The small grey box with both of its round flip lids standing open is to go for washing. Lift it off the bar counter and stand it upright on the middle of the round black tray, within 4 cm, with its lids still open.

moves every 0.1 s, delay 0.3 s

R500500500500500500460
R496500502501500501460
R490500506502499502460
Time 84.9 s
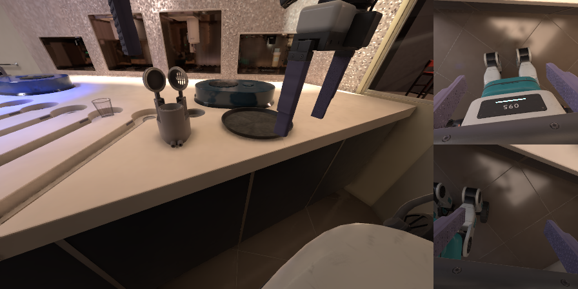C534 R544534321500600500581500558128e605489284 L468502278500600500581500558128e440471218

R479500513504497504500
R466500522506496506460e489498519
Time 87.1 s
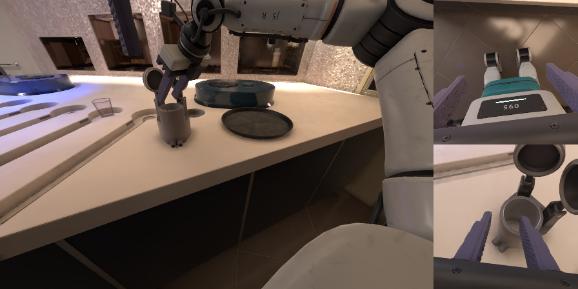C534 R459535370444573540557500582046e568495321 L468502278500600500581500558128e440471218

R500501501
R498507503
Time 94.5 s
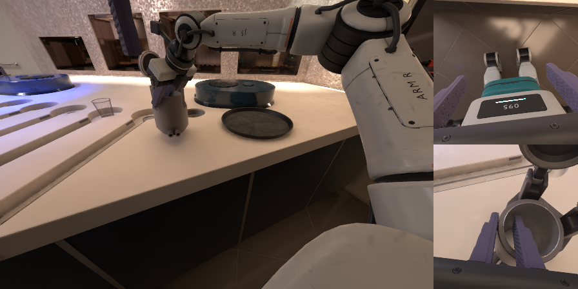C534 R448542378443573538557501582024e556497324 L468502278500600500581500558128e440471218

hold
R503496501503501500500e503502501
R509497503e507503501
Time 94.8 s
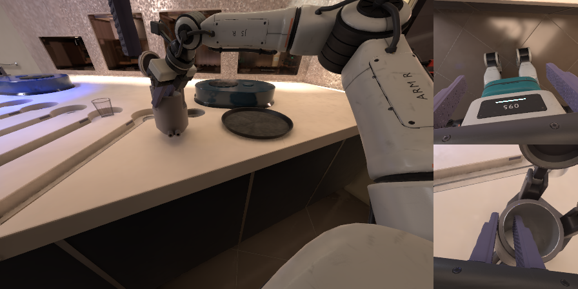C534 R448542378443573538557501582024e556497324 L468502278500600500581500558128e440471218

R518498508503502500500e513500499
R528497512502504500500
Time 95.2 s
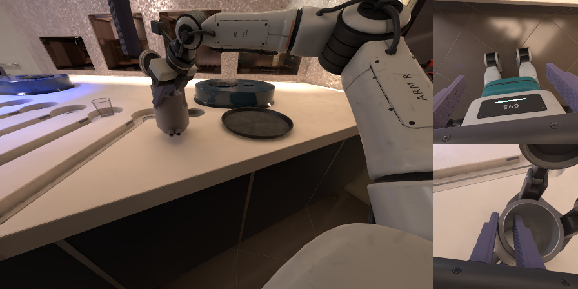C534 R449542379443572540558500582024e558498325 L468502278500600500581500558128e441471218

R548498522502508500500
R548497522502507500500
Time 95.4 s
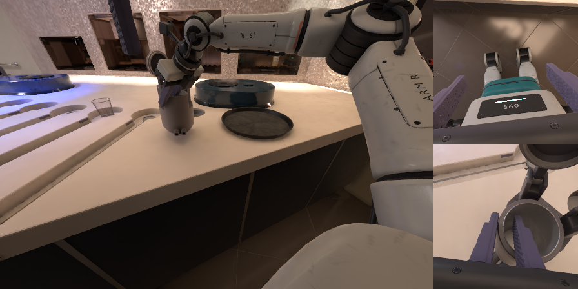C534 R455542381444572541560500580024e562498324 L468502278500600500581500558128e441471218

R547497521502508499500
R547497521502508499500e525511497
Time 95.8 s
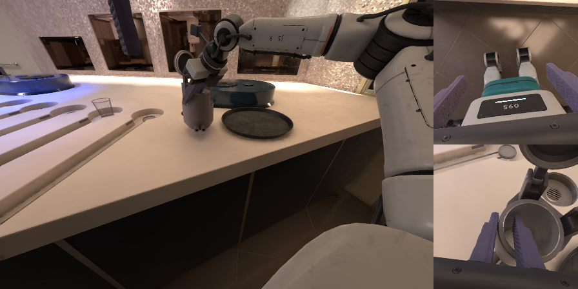C534 R472542390449572547568501573024e575501323 L468502278500600500581500558128e440471218

R547497522502508499500
R547496522502508499500
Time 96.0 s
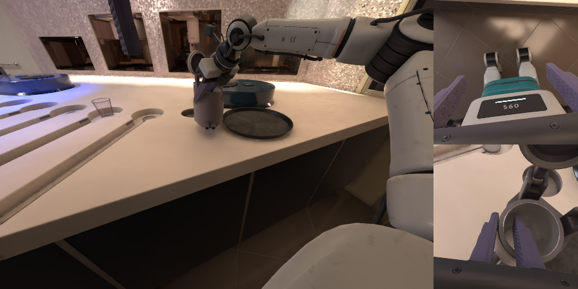C534 R485542396453572551573500568024e580503322 L468502278500600500581500558128e440471218

R547497521502507500500
R548497522502507500500
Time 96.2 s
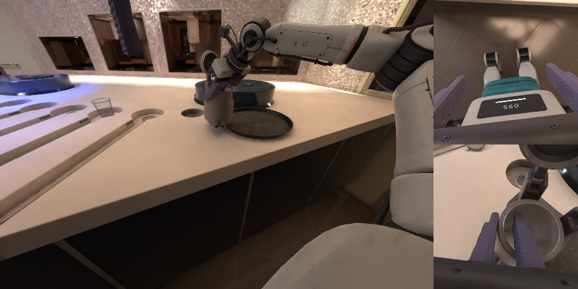C534 R493543400455571553576500565024e586506321 L468502278500600500581500558128e440471218

R546497521502508499500
R543497519502508499500e508508500
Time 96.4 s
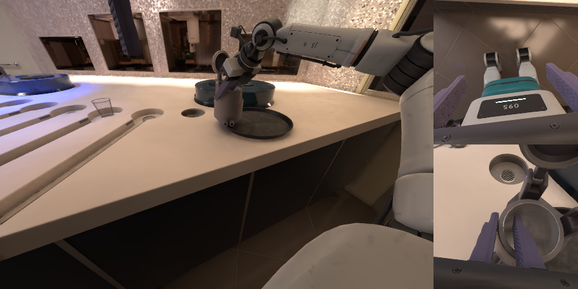C534 R506542406459572556581500559024e590508320 L468502278500600500581500558128e440471218

R538499517502506499500e508510500
R533505515502505499500
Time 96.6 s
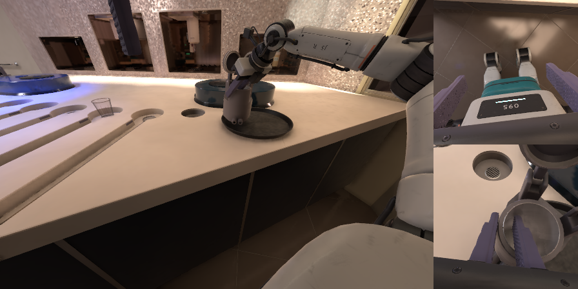C534 R514543410461572558583501555024e594510319 L468502278500600500581500558128e440471218

R525510511502504499500
R516513507502503499500
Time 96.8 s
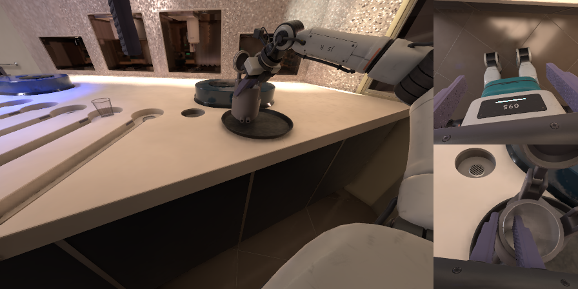C534 R526543416465572560587501549024e596512318 L468502278500600500581500558128e440471218

R509513503
R503513500502501499500
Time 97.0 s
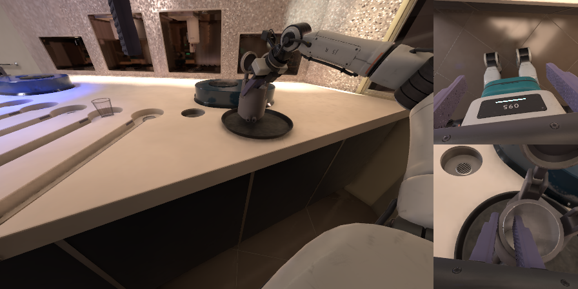C534 R534544419468572561589501546024e597515318 L468502278500600500581500558128e440471218

R501509500
R500504499
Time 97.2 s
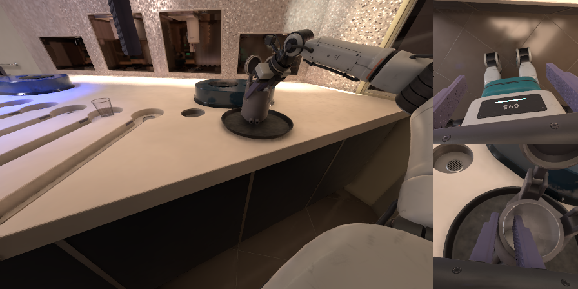C534 R537548421469572562590501544024e599516318 L468502278500600500581500558128e440471218

R501503499
R501503500501500499500
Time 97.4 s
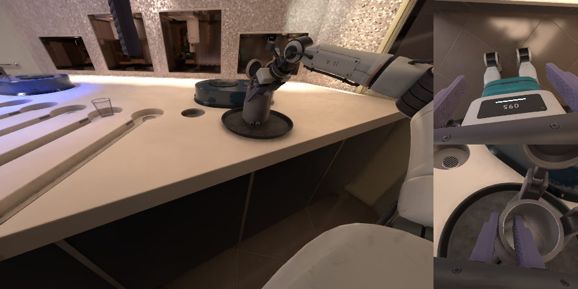C534 R538551421469572563590501543024e600518318 L468502278500600500581500558128e440471218

hold
hold
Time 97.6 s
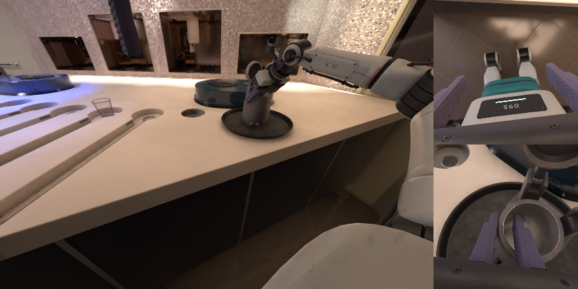C534 R538552422470571563590500543024e600519318 L468502278500600500581500558128e440471218

hold
R501498499
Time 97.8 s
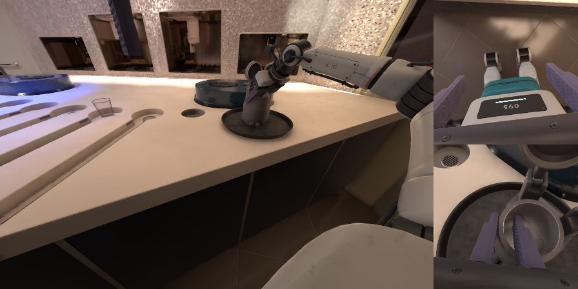C534 R538552422470571563590500543024e600518318 L468502278500600500581500558128e440471218

hold
R500498500502500500500
hold
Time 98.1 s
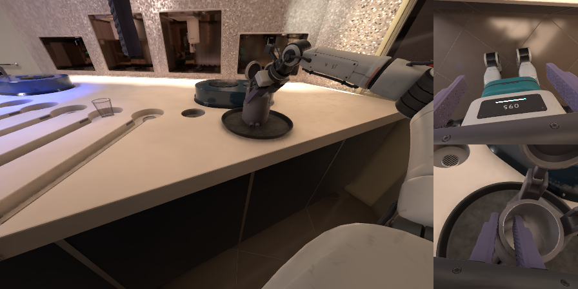C534 R538552422470571563590500543024e600518318 L468502278500600500581500558128e440471218

R500497499
hold
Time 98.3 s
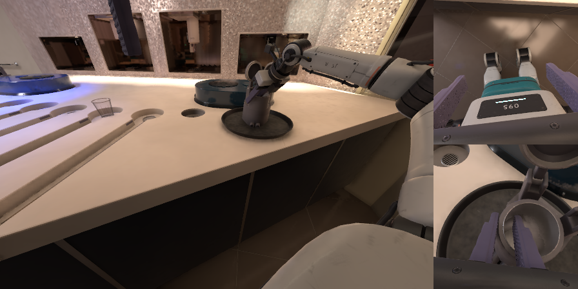C534 R538553421470572563590500543024e600518318 L468502278500600500581500558128e440471218

hold
hold
R500500500499500500522
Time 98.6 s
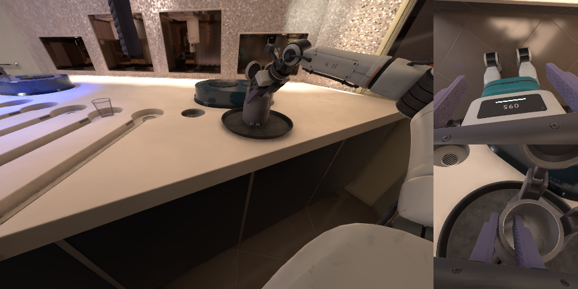C534 R538552421470572563590500543024e600518318 L468502278500600500581500558128e440471218

hold
hold
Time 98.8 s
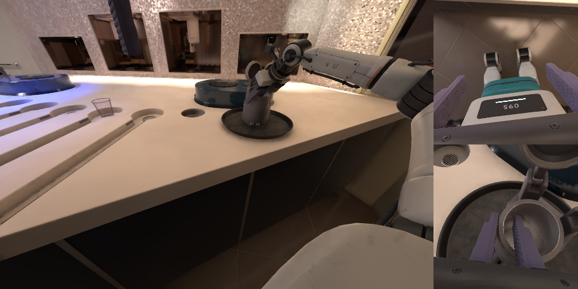C534 R538552421470572563590500543024e600518318 L468502278500600500581500558128e440471218

hold
hold
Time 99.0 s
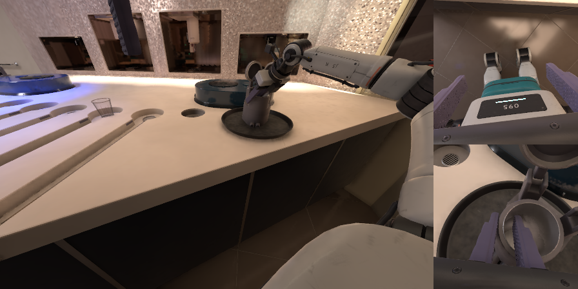C534 R538553421470572562590501543023e600518318 L468502278500600500581500558128e440471218

hold
R501500500
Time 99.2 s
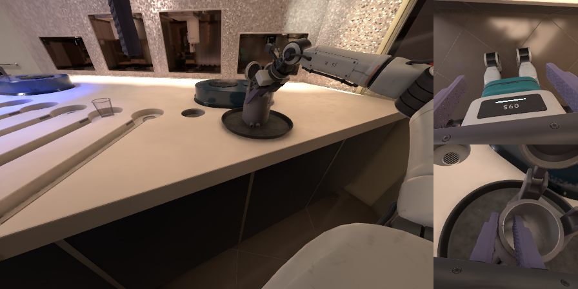C534 R538553421470573561590501543023e600518318 L468502278500600500581500558128e440471218

R502497498
R504491494
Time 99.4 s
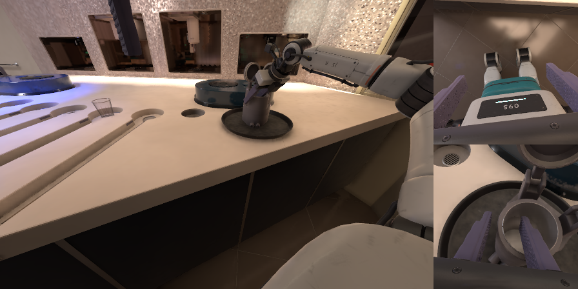C533 R538552421470572562590501543046e600518318 L468502278500600500581500558128e440471218

R508480486
R510471478501500500540
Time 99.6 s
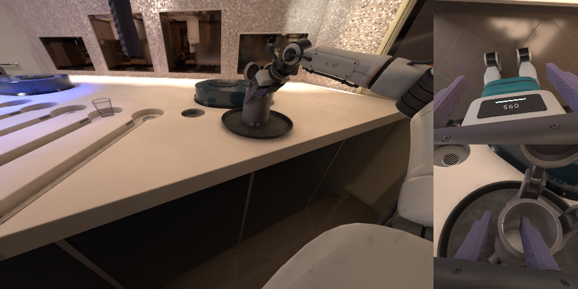C534 R538552421470572562590500543046e600518318 L468502278500600500581500558128e440471218

R512470473500500500540
R512473470499500500540
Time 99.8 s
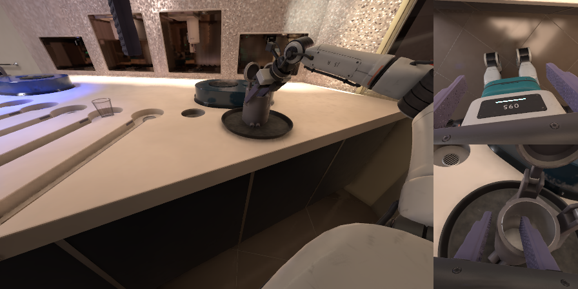C534 R539551420470572562590500543046e601518317 L468502278500600500581500558128e440471218

R512479466500500500540
R511485465500500499540
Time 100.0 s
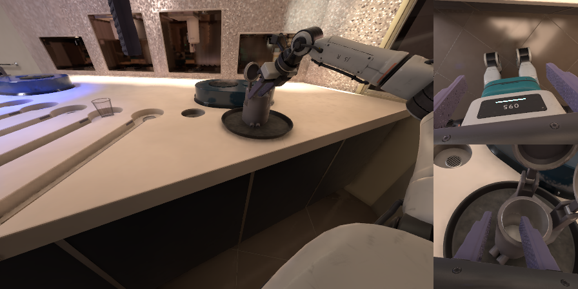C534 R541544415470572563590500543046e604519315 L468502278500600500581500558128e440471218

R509491472499500499540
R505496483499500500540
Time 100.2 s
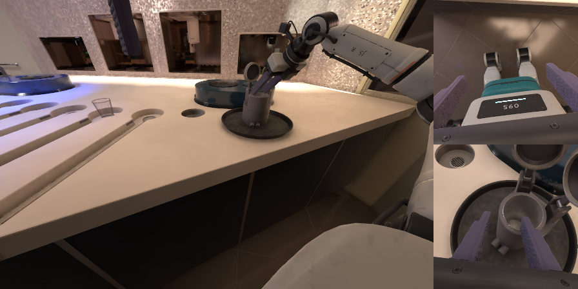C534 R544538409470572563590500543060e607520313 L468502278500600500581500558128e440471218

R502499492499500500540
R501500498499500500540
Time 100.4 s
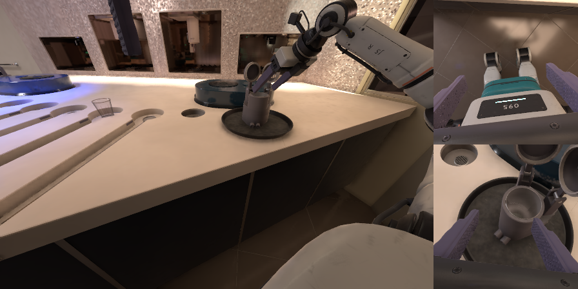C534 R546535403470571563590500543086e610525310 L468502278500600500581500558128e440471218

R500500500500500500524
hold
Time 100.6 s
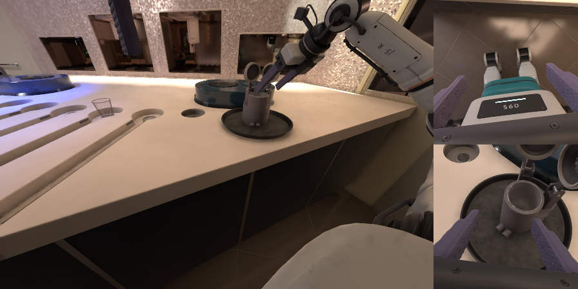C534 R548533397470571563590500543086e612527310 L468502278500600500581500558128e440471218

hold
hold
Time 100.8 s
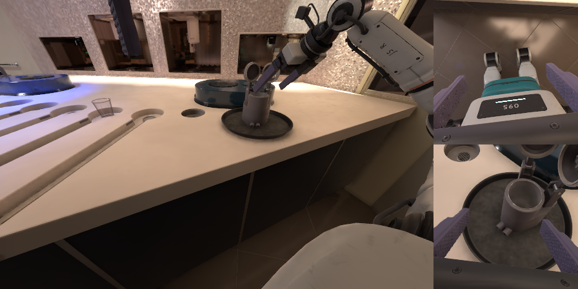C534 R548533396470572563590500543125e612527310 L468502278500600500581500558128e440471218

hold
hold
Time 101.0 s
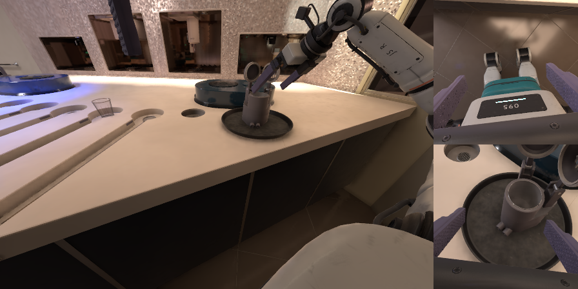C534 R548533396470571563590500543128e612528310 L468502278500600500581500558128e440471218

hold
hold
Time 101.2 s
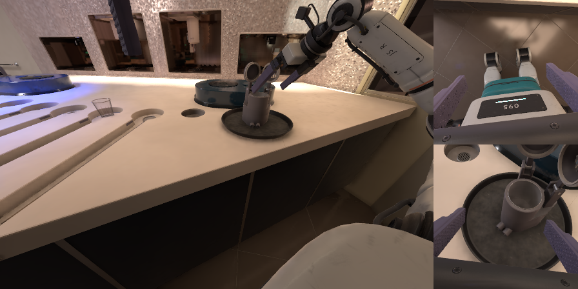C534 R548533396470571563590500543128e612528310 L468502278500600500581500558128e440471218

hold
hold
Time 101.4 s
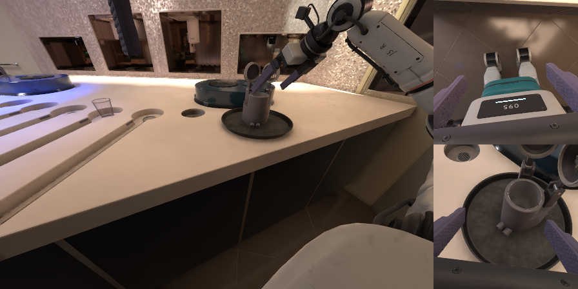C534 R548533396470572563590500543128e612528310 L468502278500600500581500558128e440471218

hold
hold
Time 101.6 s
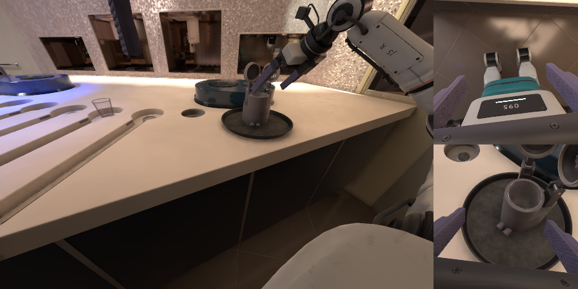C534 R548533396470572563590500543128e612527310 L468502278500600500581500558128e440471218

done
